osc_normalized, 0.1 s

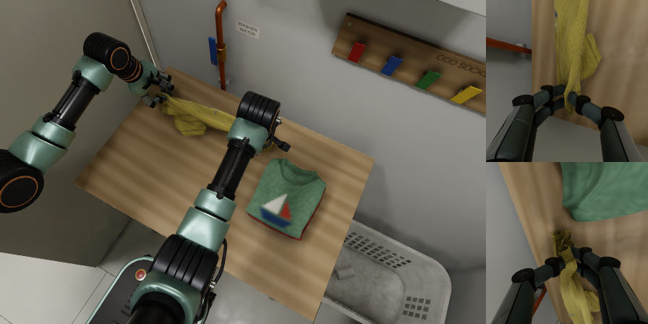R 652 -158 904, 28 3 -96, -95 14 -28, 0, tips 0 -6 142, 12 7 144, -12 8 145. L 643 151 916, 34 -12 -93, -94 -4 -34, 0, tips 0 8 143, 12 -9 145, -12 -8 145. Base. Camera 288 -278 1608, 36 17 -91, 47 -88 2

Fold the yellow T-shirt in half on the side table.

[-0.035, 0.004, -0.017, 0.000, 0.000, 0.000, 0.99, 0.000, 0.000, 0.000, 0.000, 0.000, 0.000, 0.000, 0.000, 0.000, -0.031, -0.002, -0.022, -0.008, -0.003, -0.007, 1.00, 0.000, 0.000, 0.000, 0.000, 0.000, 0.000, 0.000, 0.000, 0.000, 0.000, 0.000, 0.000]
